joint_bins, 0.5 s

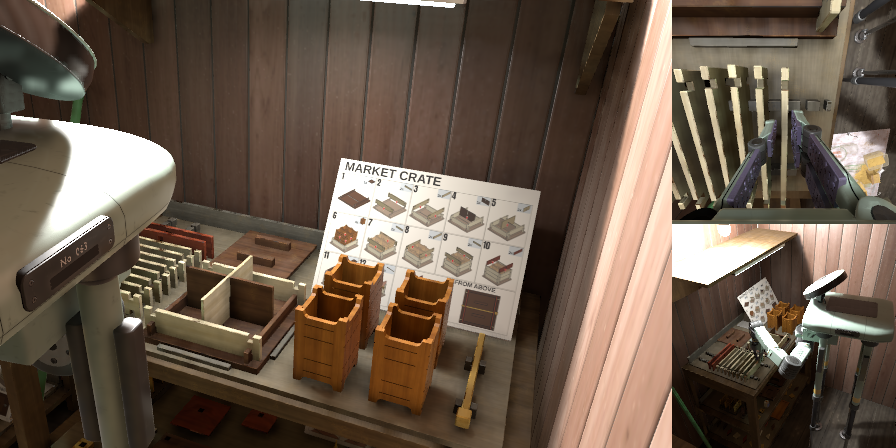R joints -96 104 68 136 64 95 54, 502 120 79, 0 0 -100, -99 15 0, 19. Torso joints 602. Base. Camera -379 -470 663, 90 15 -41, 19 -98 6

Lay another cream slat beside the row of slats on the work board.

159 153 106 110 97 132 104 46 128 128 128 128
